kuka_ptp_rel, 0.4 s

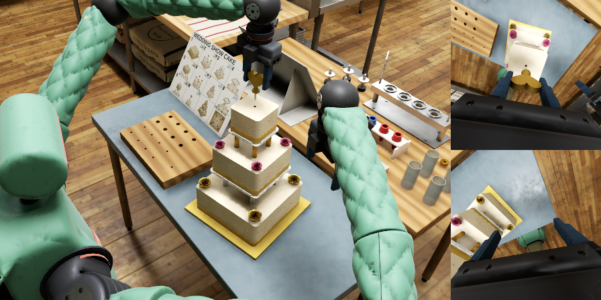R joints 121 53 -97 110 -67 100 -107, 681 -258 396, 0 0 -100, -26 -97 0, 110. L joints 125 28 -92 96 122 -101 84, 680 12 512, 0 1 -100, 23 -97 -1, 53. Torso joints 539. Base. Camera 16 -749 1151, 45 60 -66, 81 -59 1

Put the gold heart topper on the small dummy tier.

R: PTP_REL {A1 -0.01, A2 -0.08, A3 -0.01, A4 -0.04, A5 0.00, A6 0.00, A7 0.03}
L: PTP_REL {A1 -0.04, A2 0.19, A3 0.01, A4 0.11, A5 -0.03, A6 -0.01, A7 -0.07}
L: GRIP(43.5)
